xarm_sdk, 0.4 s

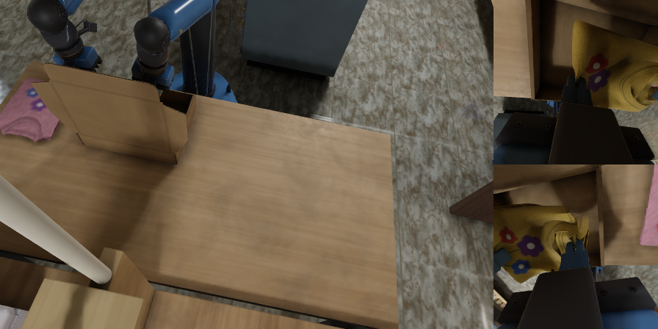R 552 -104 157, 0 20 -98, 1 -98 -20, 3. L 545 55 152, 0 -13 -99, 0 -99 13, 4. Base. Camera 1125 348 901, -50 0 -87, -17 98 10
right.set_servo_cartesian([552.2, -104.4, 157.0, -168.6, 0.0, 0.4])
right.set_gripper_position(28)
left.set_servo_cartesian([544.7, 55.1, 151.5, 172.6, 0.1, 0.2])
left.set_gripper_position(40)
base.move(0.0, 0.0, 0.0)

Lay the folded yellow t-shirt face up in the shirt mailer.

right.set_servo_cartesian([551.7, -99.2, 125.0, -168.7, -0.1, 0.4])
right.set_gripper_position(5)
left.set_servo_cartesian([544.7, 60.2, 124.1, 172.5, 0.0, 0.2])
left.set_gripper_position(25)
